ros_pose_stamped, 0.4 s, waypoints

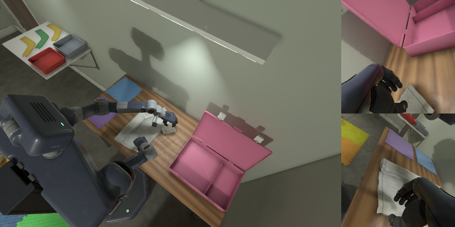R 299 -67 70, 1 3 -100, 29 96 3, 28, tips 15 25 124, 21 68 125, 4 69 125, -12 68 121, -28 71 109. L 551 -129 85, 3 -5 -100, -53 85 -5, 28, tips 15 -25 125, 21 -68 126, 4 -69 125, -12 -69 122, -28 -71 109. Base. Camera 106 -389 1161, 42 25 -87, 59 -80 6
right_pose: {position: {x: 0.2990, y: -0.0667, z: 0.0697}, orientation: {x: 0.149, y: 0.989, z: 0.015, w: 0.002}}
right_gripper: {position: 0.0282}
right_thumb: {thumb_x: 0.0153, thumb_y: 0.0253, thumb_z: 0.1244}
right_index: {index_x: 0.0208, index_y: 0.0683, index_z: 0.1252}
right_middle: {middle_x: 0.0041, middle_y: 0.0686, middle_z: 0.1252}
right_ring: {ring_x: -0.0123, ring_y: 0.0684, ring_z: 0.1212}
right_little: {little_x: -0.0278, little_y: 0.0708, little_z: 0.1091}
left_pose: {position: {x: 0.5513, y: -0.1293, z: 0.0851}, orientation: {x: -0.277, y: 0.961, z: -0.026, w: 0.006}}
left_gripper: {position: 0.0279}
left_thumb: {thumb_x: 0.0151, thumb_y: -0.0254, thumb_z: 0.1245}
left_index: {index_x: 0.0206, index_y: -0.0681, index_z: 0.1256}
left_middle: {middle_x: 0.0038, middle_y: -0.0686, middle_z: 0.1251}
left_ring: {ring_x: -0.0123, ring_y: -0.0690, ring_z: 0.1218}
left_little: {little_x: -0.0279, little_y: -0.0711, little_z: 0.1094}
base: {forward: 0.0000, left: 0.0000, turn_left: 0.000}

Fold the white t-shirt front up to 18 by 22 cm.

right_pose: {position: {x: 0.2948, y: -0.0665, z: 0.0235}, orientation: {x: 0.125, y: 0.992, z: 0.014, w: 0.000}}
right_gripper: {position: 0.0284}
right_index: {index_x: 0.0208, index_y: 0.0690, index_z: 0.1248}
right_little: {little_x: -0.0277, little_y: 0.0702, little_z: 0.1091}
left_pose: {position: {x: 0.5664, y: -0.1531, z: 0.0258}, orientation: {x: -0.263, y: 0.965, z: -0.014, w: 0.006}}
left_gripper: {position: 0.0276}
left_thumb: {thumb_x: 0.0151, thumb_y: -0.0255, thumb_z: 0.1243}
left_index: {index_x: 0.0204, index_y: -0.0688, index_z: 0.1257}
left_middle: {middle_x: 0.0038, middle_y: -0.0685, middle_z: 0.1252}
left_ring: {ring_x: -0.0121, ring_y: -0.0689, ring_z: 0.1218}
left_little: {little_x: -0.0278, little_y: -0.0711, little_z: 0.1094}
base: {forward: 0.0000, left: 0.0000, turn_left: -0.001}
